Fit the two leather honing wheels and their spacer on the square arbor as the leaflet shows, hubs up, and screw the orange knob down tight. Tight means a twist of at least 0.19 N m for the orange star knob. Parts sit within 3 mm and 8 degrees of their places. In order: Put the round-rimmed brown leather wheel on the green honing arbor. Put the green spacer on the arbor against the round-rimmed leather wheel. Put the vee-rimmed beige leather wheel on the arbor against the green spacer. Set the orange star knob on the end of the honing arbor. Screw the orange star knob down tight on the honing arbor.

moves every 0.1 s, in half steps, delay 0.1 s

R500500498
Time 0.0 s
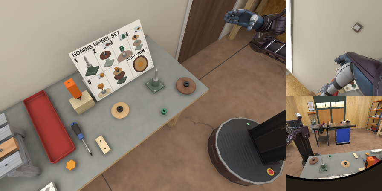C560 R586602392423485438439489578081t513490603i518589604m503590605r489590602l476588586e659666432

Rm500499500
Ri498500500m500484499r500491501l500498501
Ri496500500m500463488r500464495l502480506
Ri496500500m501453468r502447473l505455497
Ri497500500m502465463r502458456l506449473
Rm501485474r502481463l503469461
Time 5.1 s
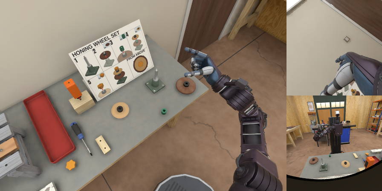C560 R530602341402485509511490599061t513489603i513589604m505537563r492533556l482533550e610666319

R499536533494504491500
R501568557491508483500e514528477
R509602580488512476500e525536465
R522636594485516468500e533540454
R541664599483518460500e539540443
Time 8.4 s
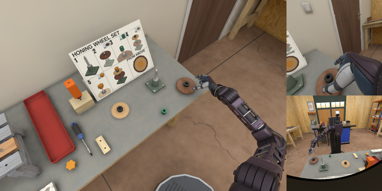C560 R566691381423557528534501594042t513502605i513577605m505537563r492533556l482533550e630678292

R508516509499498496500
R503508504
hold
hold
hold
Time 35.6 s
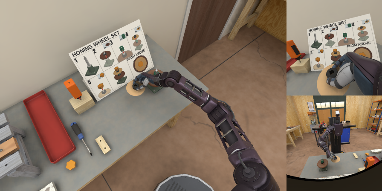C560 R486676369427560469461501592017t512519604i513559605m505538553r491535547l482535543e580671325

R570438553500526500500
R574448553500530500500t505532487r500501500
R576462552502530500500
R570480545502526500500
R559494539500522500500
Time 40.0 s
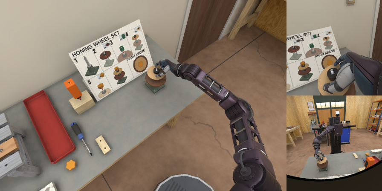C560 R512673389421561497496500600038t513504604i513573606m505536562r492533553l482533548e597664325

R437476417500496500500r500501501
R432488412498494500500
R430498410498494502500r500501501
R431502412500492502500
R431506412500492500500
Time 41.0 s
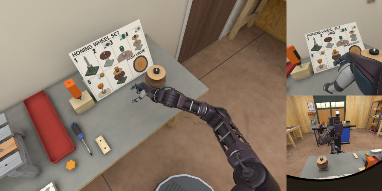C560 R480671348421561488486501599038t513505604i513573606m505536562r492534555l482533549e577677321

R429518413500488502500e437528476
R429520413500488500500e435526472
R429520415498488500500e436522470
R429520415498488500500
R429522417500486502500
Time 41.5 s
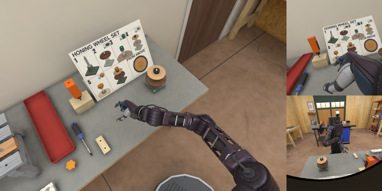C560 R462676326422560481476501597038t513505604i513573606m505536562r492534555l482533549e561683315

R431522416500486502500
R429524417500486502500
R429526417500484502500e443508463
R428528419500484502500e445504465
R428530421500482502500e447500462
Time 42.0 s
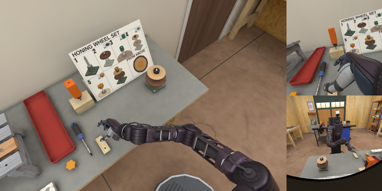C560 R444682305425559471465501594038t513505604i513573606m505536562r492534555l482533549e546687305

R430530422498480502500
R431534426498480500500
R437534440500480500500
R451530460500482502500
R470524479500486502500
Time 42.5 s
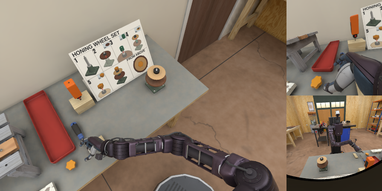C560 R427690286430558458449501586038t513505604i513573606m505536562r492534555l482533549e533687295

R484514490
R493504497500496500500
hold
hold
R502500500
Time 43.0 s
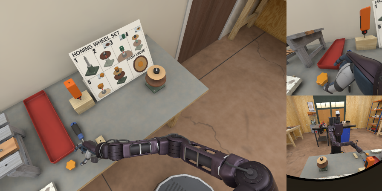C560 R422694283433558453443501582038t513505604i513573606m505536562r492534555l482533549e530686293

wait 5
R502500498
hold
hold
hold
R484510487t500504500i500497500l501499501
R468520477t500510500i500491500m500500499r500500499l501500499
R461528470t500504500i500497500m500501500r500500499l501500500
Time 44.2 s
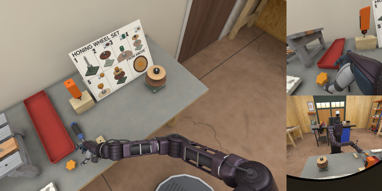C560 R422695283433558453443501582037t513505604i513573606m505536562r492534555l482533550e530686292

R465532471t500499500i500502500r500500501e473492470
R471532474t500496500m500500501r500500501e476488480
R477526482e480486489
R484520487e485486492
R488516490e489490496
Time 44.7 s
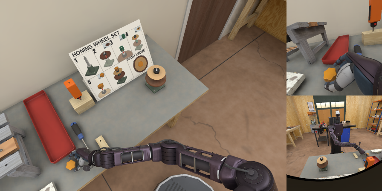C560 R413702276433558453443501582034t513508604i513571606m505537563r492534556l483533550e523683286

Re493494497
hold
hold
Rt500506500i500496500
hold
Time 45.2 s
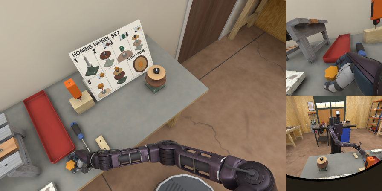C560 R411704275433558453443501582034t513507604i513572606m505537563r492534556l483533550e521682285

Rt500506500i500496500
Rt500504500i500495500
Rt500504500i500495500
Ri500495500
Rt500504499i500494499
Rt501517496i502482496m500500498r500500498l500500499
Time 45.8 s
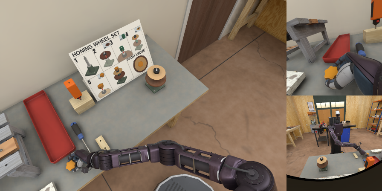C560 R411705275433558453443501582024t513514604i513565606m505537563r492534556l483533550e521682285

Rt502529492i503472491m500500497l500500498
Rt503532490i504469489r500500497
Rt503533489i504468488m500500497l500500498
Rr500500498l500500498
R505496505m500500497r500500498
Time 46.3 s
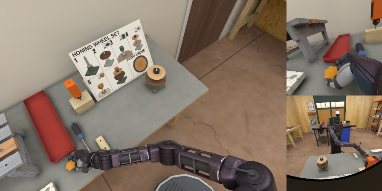C560 R411705275433558453443501582021t512516604i516563606m505537559r492534553l482533547e521682285

R515486516t506532489r500500498l501501498
R530474534
R548460555t510532489i497468487m500500498r500500498l500501498
R562456569e557498574
R569456576500502500500t511532488m500500498r500501498l500500498e564492579
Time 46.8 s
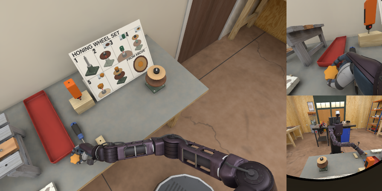C560 R418699284433558454444501583021t511516604i516563605m505537556r492534550l482534544e526683292

R569460574t507533488i503469489m500500498l500501499e565488572
R567462574e566484566
R569464576t499533488m500501499r500501499e569480563
R572464577i499468487m500501499e571478559
R571466575e572474555
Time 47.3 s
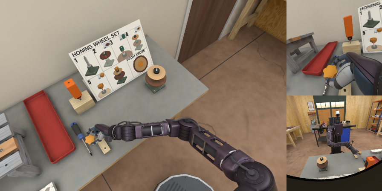C560 R436690304432558455445501583021t514517604i520563606m505537553r492535548l482535543e543680310

R571468575t507532488r499501499e573470551
R569468574t505532488i506469489e572466545
R572470577500500500500e574464540
R572470577t500532489e573462536
R572470577e572460530
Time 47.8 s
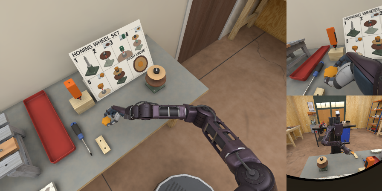C560 R454682324432558454445501583021t519517604i511563605m505538553r491536547l482535543e561672322

R571470575500502500500t498532489e569460525
R571472575e566460519
R571474575e563460516
R571474575
R571476575t499532488i506468488
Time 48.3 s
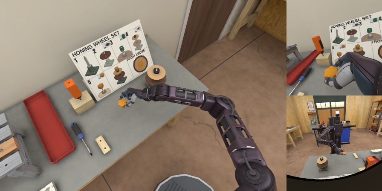C560 R472675344432558455446501584021t517516604i512563605m505538553r491536547l482535543e578662328

R571474575
R571474575500502500500
R572476577t499532488
R571478575
R572478577
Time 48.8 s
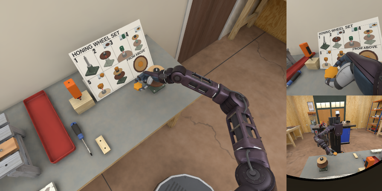C560 R490669364431557456446501584021t514516604i511563605m505538553r491536547l482535543e589656329

R572478577502502500500
R569480574
R562484567500502500500
R555486560500502500500
R540492546
